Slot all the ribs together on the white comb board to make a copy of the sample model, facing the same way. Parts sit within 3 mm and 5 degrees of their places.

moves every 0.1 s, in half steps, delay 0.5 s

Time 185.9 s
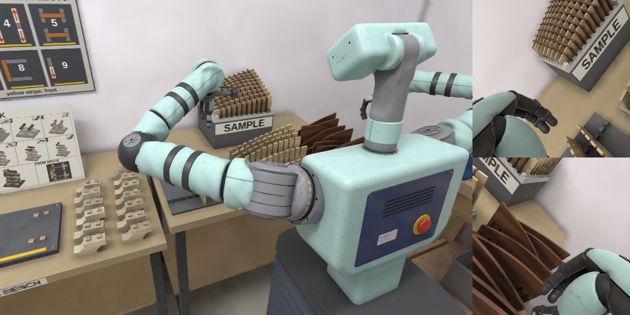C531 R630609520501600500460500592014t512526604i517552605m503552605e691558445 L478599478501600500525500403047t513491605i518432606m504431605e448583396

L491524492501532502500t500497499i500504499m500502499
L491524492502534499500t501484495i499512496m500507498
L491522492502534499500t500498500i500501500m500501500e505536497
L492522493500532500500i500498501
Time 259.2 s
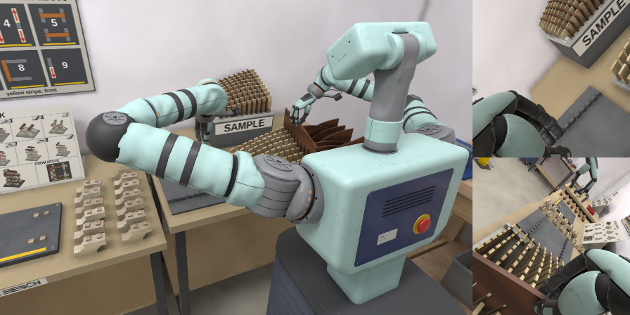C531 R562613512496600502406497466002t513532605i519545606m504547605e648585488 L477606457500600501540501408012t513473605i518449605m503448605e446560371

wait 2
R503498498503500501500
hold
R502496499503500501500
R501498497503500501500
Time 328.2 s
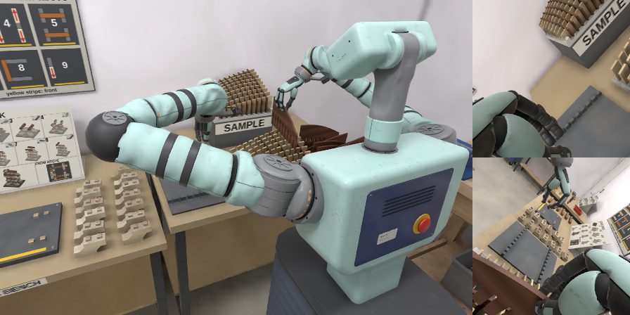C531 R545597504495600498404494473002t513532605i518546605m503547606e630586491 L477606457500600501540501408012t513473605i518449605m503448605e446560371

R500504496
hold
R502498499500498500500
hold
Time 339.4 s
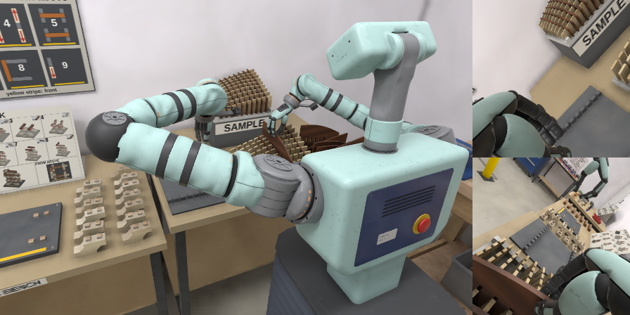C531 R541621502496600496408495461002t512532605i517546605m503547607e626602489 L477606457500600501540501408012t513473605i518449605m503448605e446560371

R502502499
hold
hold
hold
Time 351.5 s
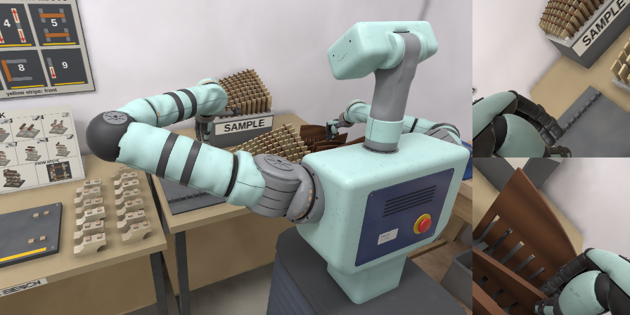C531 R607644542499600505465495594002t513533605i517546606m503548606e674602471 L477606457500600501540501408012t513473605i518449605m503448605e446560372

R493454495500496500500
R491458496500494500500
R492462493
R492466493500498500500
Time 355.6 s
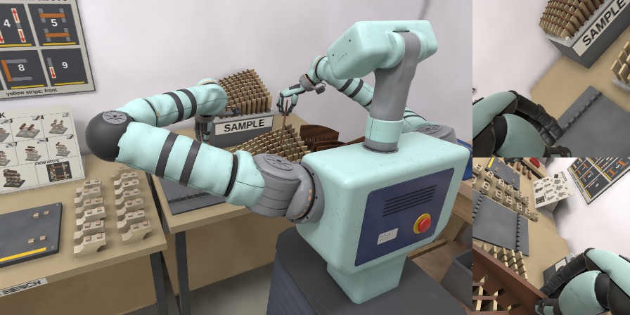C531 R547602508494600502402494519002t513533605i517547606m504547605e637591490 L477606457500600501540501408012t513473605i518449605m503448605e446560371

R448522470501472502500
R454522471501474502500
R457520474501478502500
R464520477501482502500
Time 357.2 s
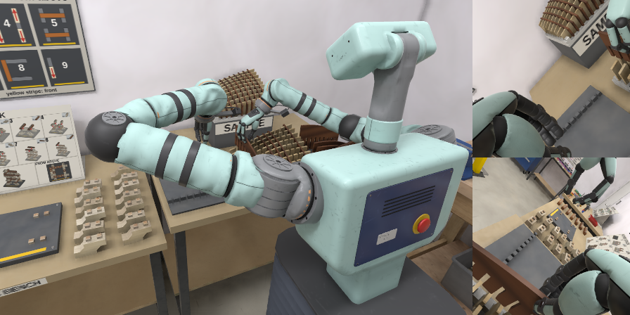C531 R513622490494600499408494462002t513533605i518546605m504547605e603603485 L477606457500600501540501408012t513473605i518449605m503448605e446560371

hold
R504496500
hold
R504496500
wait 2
R503498498502498499500
hold
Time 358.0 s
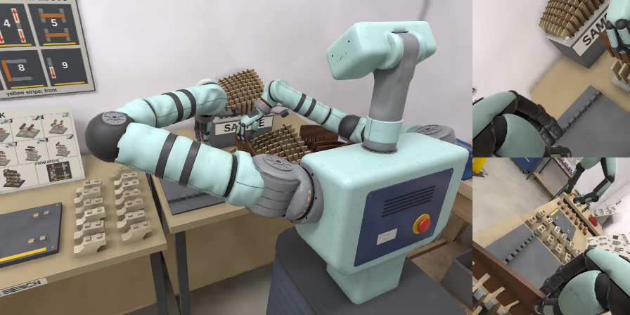C531 R513622490493600499408493462002t513533605i518546605m504547605e603604485 L477606457500600501540501408012t513473605i518449605m503448605e446560371

R502498499
R502500499502498499500
hold
R503498498501500497500
R504500500502500496500
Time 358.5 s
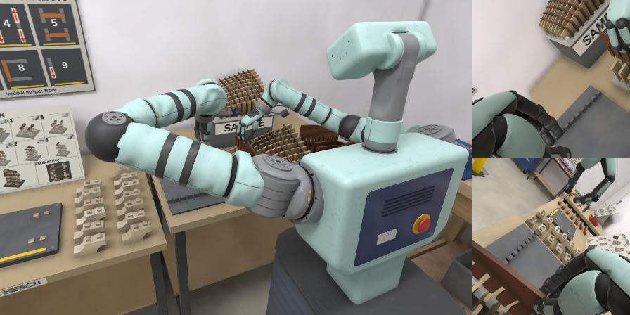C531 R513622490494600499408494462002t513533605i518546605m504547605e603604485 L477606457500600501540501408012t513473605i518449605m503448605e446560371

hold
R503498498502498499500
hold
R503496498
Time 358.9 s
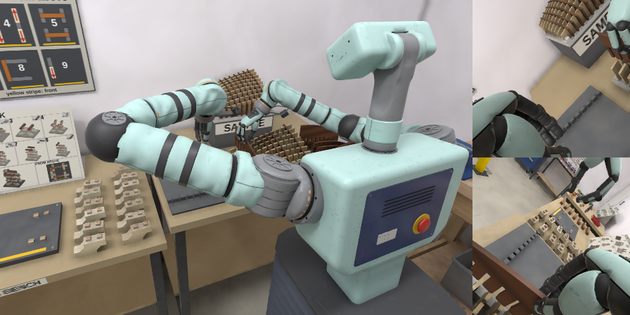C531 R513623490495600500408495461002t513533605i518546605m504547605e602603485 L477606457500600501540501408012t513473605i518449605m503448605e446560371

hold
hold
hold
R503498498
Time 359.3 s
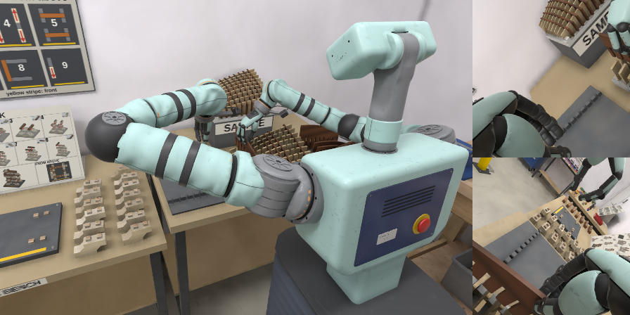C531 R513623490497600501408497460002t513533605i518546605m504547605e602603485 L477606457500600501540501408012t513473605i518449605m503448605e446560371

R503500498
hold
R502500499500502500500
R502502499
R504504500
R504506500
R503506498
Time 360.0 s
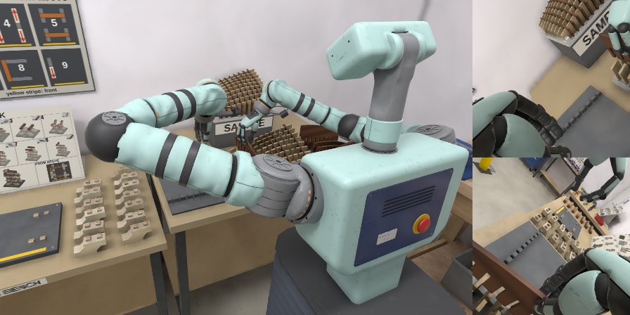C531 R513623490497600501408498460002t513533605i518546605m504547605e602603485 L477606457500600501540501408012t513473605i518449605m503448605e446560371

R503506498
R503506498
R503506498
R503508498
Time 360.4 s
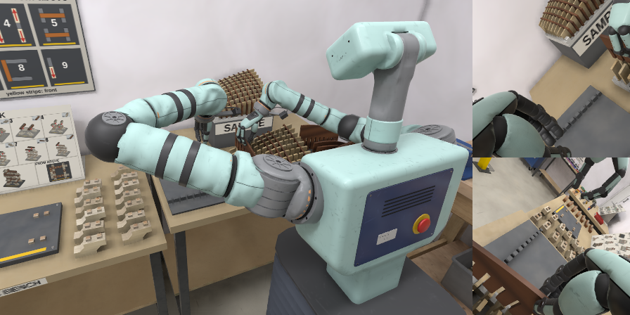C531 R513625490497600501408498461002t513532605i518546605m504547605e602604485 L477606457500600501540501408012t513473605i518449605m503448605e446560371

R503508501
R503506501
R503506498
R503508498
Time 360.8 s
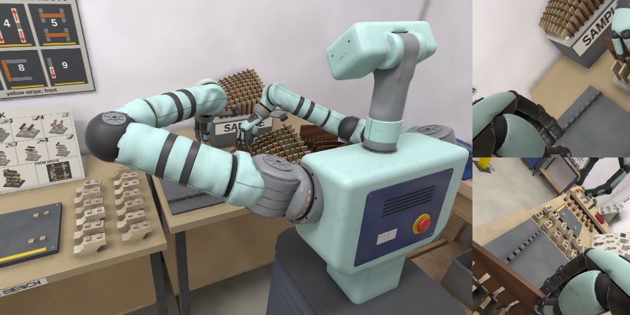C531 R513627490497600501408498461002t513532605i518546605m504547605e602605484 L477606457500600501540501408012t513473605i518449605m503448605e446560371

R502508499
R501506497
R502506496
R503506498
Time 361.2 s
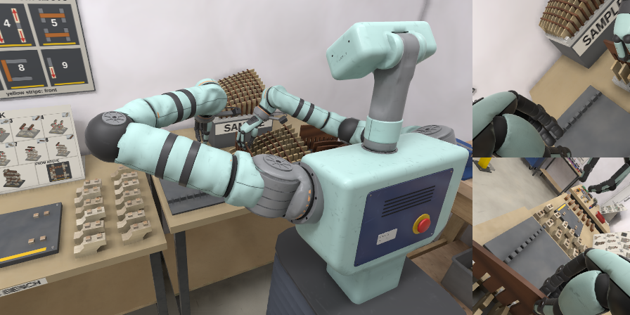C531 R513629491497600501408498461002t513532605i518546605m504547605e602606484 L477606457500600501540501408012t513473605i518449605m503448605e446560371

hold
R503498498
hold
hold
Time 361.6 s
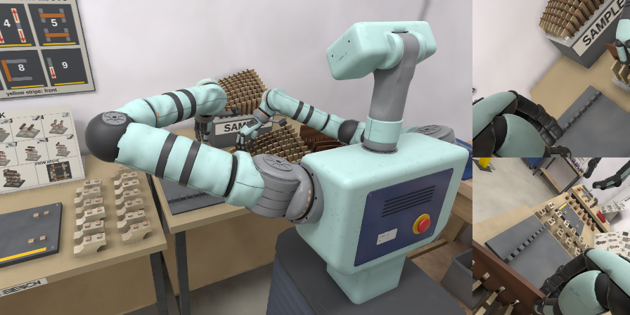C531 R513632490497600501408498461002t513532605i518546605m504547605e602608483 L477606457500600501540501408012t513473605i518449605m503448605e446560371

hold
hold
hold
R502498496
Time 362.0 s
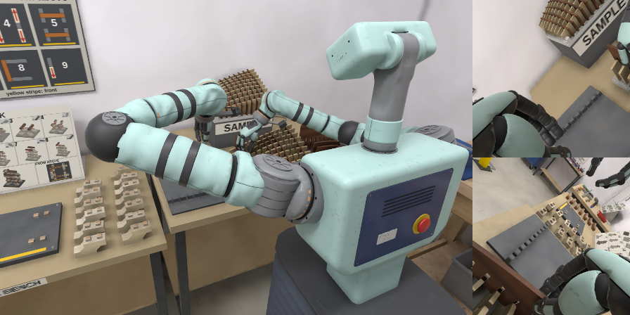C531 R513633490497600501408498461002t513532605i518546605m504547605e603609483 L477606457500600501540501408012t513473605i518449605m503448605e446560371

R502500496
R502500499
R503500501
R503502501
R503502498
R503502498
R503504498
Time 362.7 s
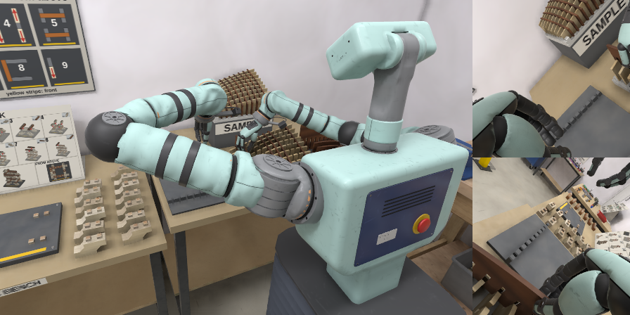C531 R513633490497600501408498461002t513532605i518546605m504547605e603609483 L477606457500600501540501408012t513473605i518449605m503448605e446560371

R502506499
R503506501
R503506501
R502496499
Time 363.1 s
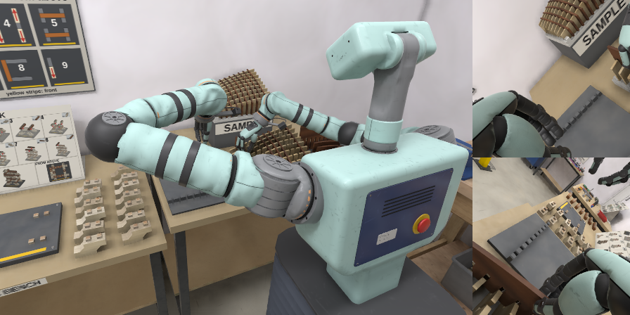C531 R513634490497600501408498461002t513532605i518546605m504547605e603609483 L477606457500600501540501408012t513473605i518449605m503448605e446560371

R503494501
Ri499494498
hold
hold
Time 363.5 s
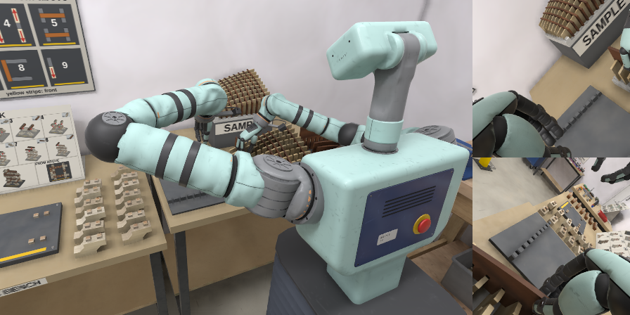C531 R513636490497600501408498461002t514532605i518546605m504547605e603610483 L477606456500600501540501408012t513473605i518449605m503448605e446560371

hold
Rt500511496i500493497m500496498
R502496499t500513495i500491496
R502494499t500514495m500495497
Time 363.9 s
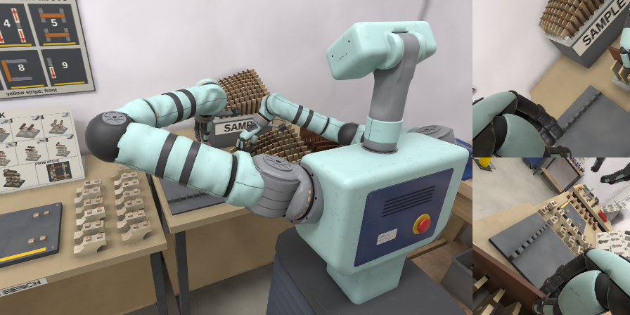C531 R513636490497600501408498461002t514532605i518547606m504547605e603610483 L477606457500600501540501408012t513473605i518449605m503448605e446560372

R502494499497498499500i499492497
R503494498
hold
R503498498
R502500496
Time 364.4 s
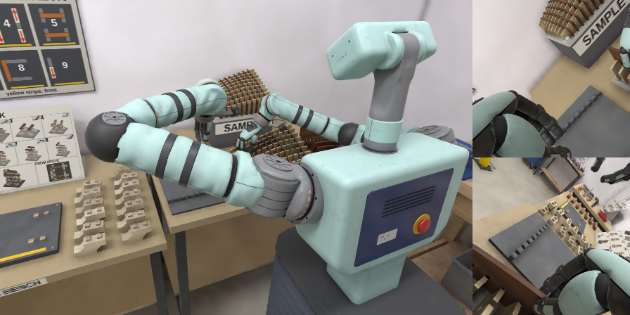C531 R513635490497600501408498461001t514533605i518546605m504547605e603610483 L477606457500600501540501408012t513473605i518449605m503448605e446560371

R502500496
R502500499
R502500499
R502502499497502499500
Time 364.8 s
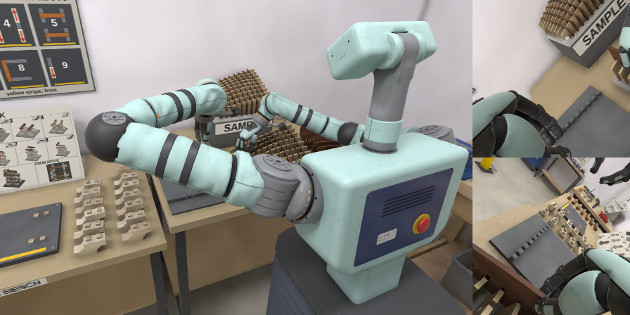C531 R513635490497600500408498460001t513533605i518547605m504547605e602610483 L477606457500600501540501408012t513473605i518449605m503448605e446560371

R501504502
R502504503499500498500
R503504501
R502500499498500501500
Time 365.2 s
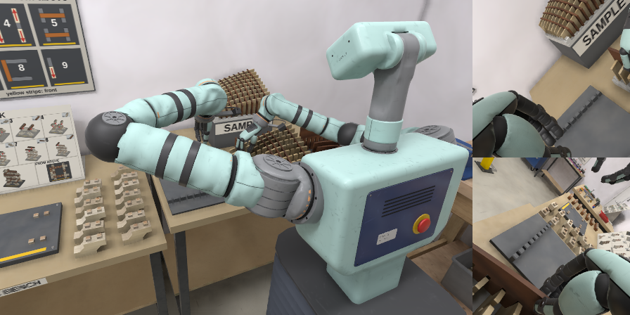C531 R513636490497600500408498460001t513533605i518547605m504547605e602610483 L477606457500600501540501408012t513473605i518449605m503448605e446560371

hold
R504496500500500500500
hold
hold
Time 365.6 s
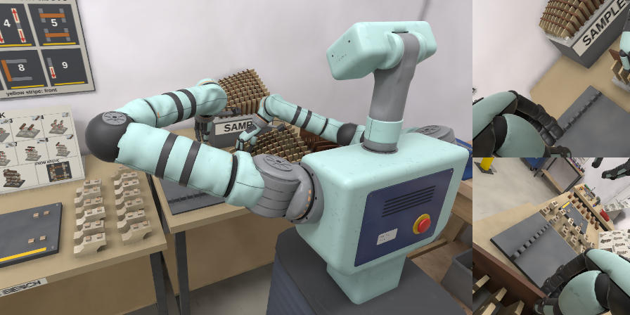C531 R513637490499600499408498460001t513533605i518547605m504547605e602610482 L477606457500600501540501408012t513473605i518449605m503448605e446560371

R503500498
R504502500498500501500
R504502500
R504502500499498503500
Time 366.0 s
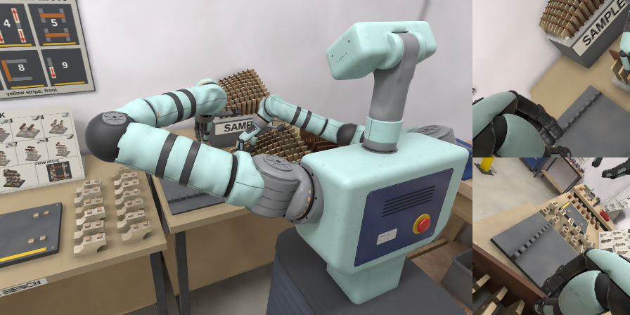C531 R513638490498600498408498460001t513533605i518547605m504547605e602611482 L477606457500600501540501408012t513473605i518449605m503448605e446560371

R504504500
R503504498
hold
hold
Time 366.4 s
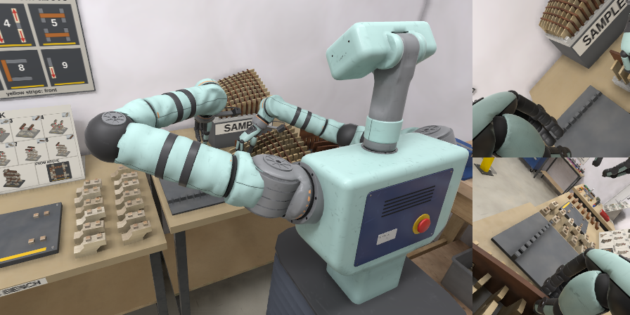C531 R513638491498600497408497460001t513533605i518547605m504547605e602611482 L477606457500600501540501408012t513473605i518449605m503448605e446560371

hold
Rt500507498i500495498m500498499
Rt500501500i500499500m500499500
Rt500499500i500501500m500501500
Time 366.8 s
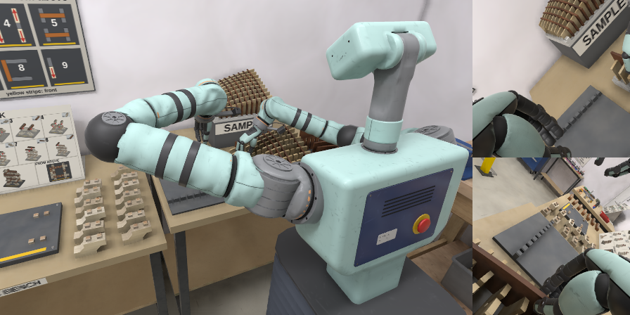C531 R513640490497600497409496460001t513533605i518547605m504547605e602612482 L477606457500600501540501408012t513473605i518449605m503448605e446560371

Rt500499500i500502500m500502500
Rt500498500i500502500m500503500
Rt500497500i500503500m500503500
Rt500495500i500503500m500503500
Rt500496499m500501500
Rt500498499
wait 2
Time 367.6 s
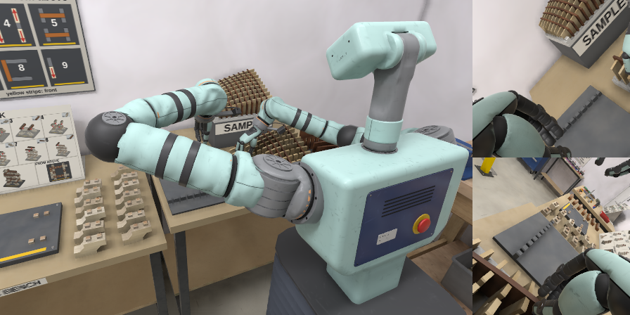C531 R513640490497600497409496460006t513531605i518549606m503550605e602612482 L477606457500600501540501408012t513473605i518449605m503448605e446560371

hold
R504494500
hold
R502494499
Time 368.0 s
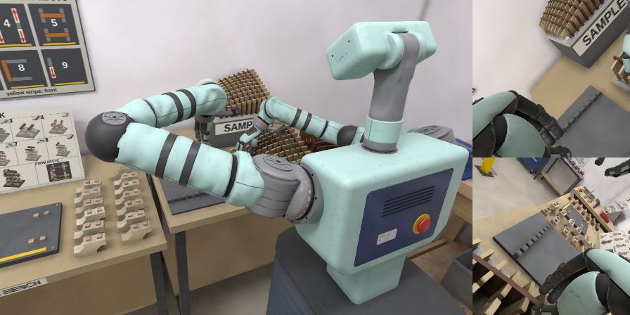C531 R513640490497600497409496460012t513527604i518552606m503551605e602612482 L477606457500600501540501408012t513473605i518449605m503448605e446560371

hold
hold
R503496498
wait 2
R503490498
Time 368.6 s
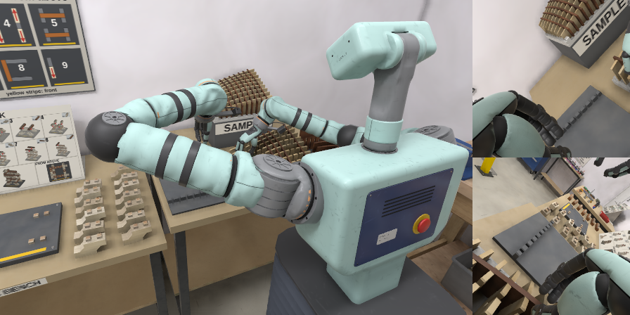C531 R513639491497600497409496460012t513527604i518552606m503551605e602612482 L477606457500600501540501408012t513473605i518449605m503448605e446560371

R503484498500502500500
R507474500
R513466502500504500500
R525466504500510500500
R541470507500516500500
R553478509500522500500
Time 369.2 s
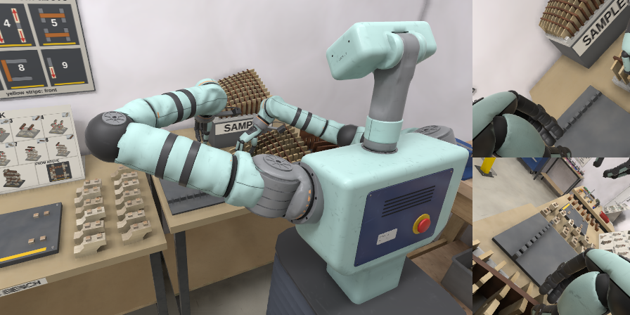C531 R513638490497600497409496460012t513527604i518552606m503551605e602611482 L477606457500600501540501408012t513473605i518449605m503448605e446560371

R563486513500526500500
R571486515500530500500
R575486515500532500500
R576488516500534500500
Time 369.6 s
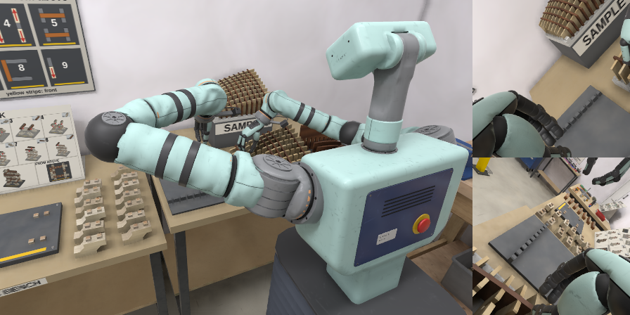C531 R516633491497600497407497464012t513527604i518552606m503551605e605609484 L477606457500600501540501408012t513473605i518449605m503448605e446560371

R576488516500534500500
R579490517499532498500e574498492
R579492517499532498500
R579494517499534498500
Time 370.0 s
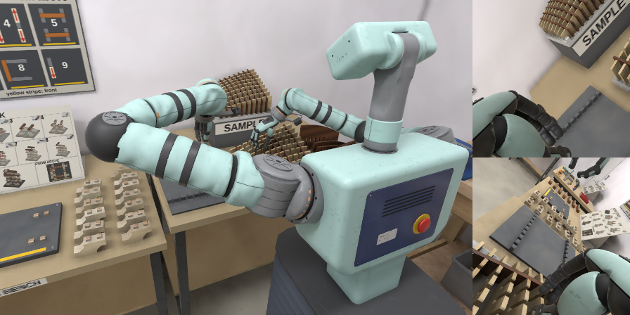C531 R529629494497600499402496483012t513527604i518552606m503551605e621609487 L477606457500600501540501408012t513473605i518449605m503448605e446560371

R576494516499534498500
R576494516500534500500
R578496515500534500500
R577496514501532497500
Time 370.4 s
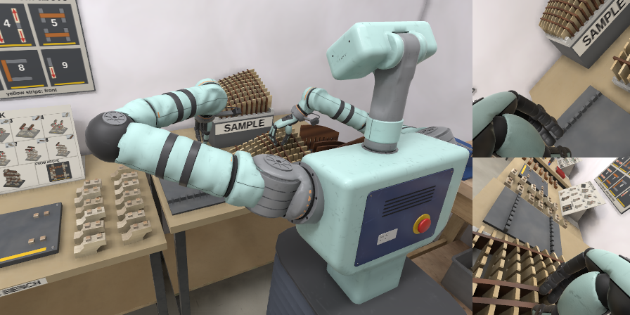C531 R546627498496600500400496509012t513527604i518552606m503551605e639608486 L477606457500600501540501408012t513473605i518449605m503448605e446560371

R575496515501532497500
R575498515500534500500e559482466
R577500514500534500500
R580498514499534498500
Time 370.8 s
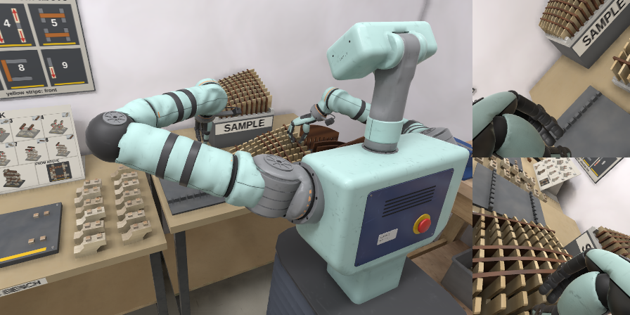C531 R563626502496600501406496535012t513527604i518552606m503551605e656605482 L477606457500600501540501408012t513473605i518449605m503448605e446560371

R578496515501534497500
R575496515502532499500
R575496515502532499500e541462458
R570496513499532498500
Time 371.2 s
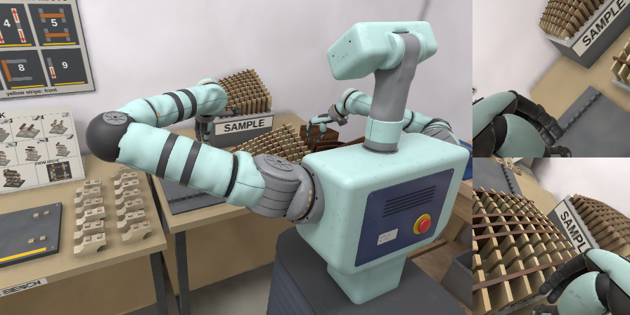C531 R580626505497600502418496558012t513527604i518552606m503551605e671600475 L477606457500600501540501408012t513473605i518449605m503448605e446560371

R562498511499528498500
R554500510502524499500
R547500510502520499500
R537500509500516500500
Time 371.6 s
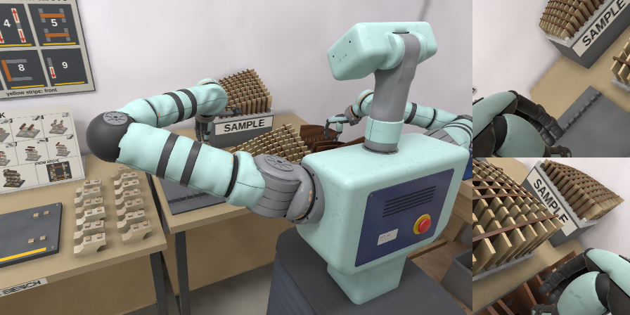C531 R597626509497600503436496577012t513527604i518552606m503551605e683591465 L477606457500600501540501408012t513473605i518449605m503448605e446560372

R529498506500514500500
R521498504501510497500
R513498502
R506498499500502500500
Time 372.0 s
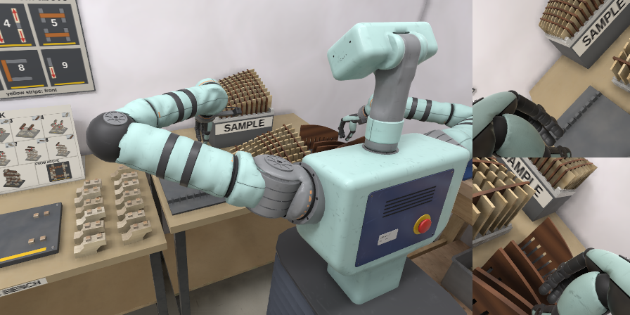C531 R611626512498600504454496589012t513527604i518552606m503551605e690582457 L477606457500600501540501408012t513473605i518449605m503448605e446560372

hold
R502496496
hold
hold
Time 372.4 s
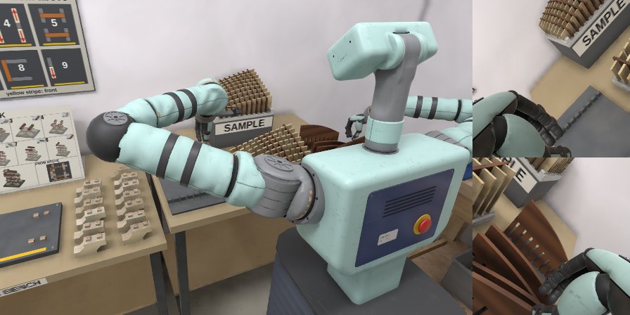C531 R618627514499600504463496593012t513527604i518552606m503551605e691576453 L477606457500600501540501408012t513473605i518449605m503448605e446560372

hold
hold
hold
R498498497
